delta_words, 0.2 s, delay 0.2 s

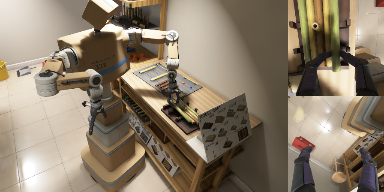R -256 807 800, -6 100 0, 38 3 92, 126, tips 0 -74 146, 0 74 147. L 227 915 1114, 13 97 -21, -84 0 -54, 17, tips 0 16 145, 0 -17 145. Base. Camera 1010, 0 60 80, 100 -1 0

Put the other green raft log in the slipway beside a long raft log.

R right 0t500500500i500500500 L down 13 tipaway 0 close 15t500472485i500541475 B500500500
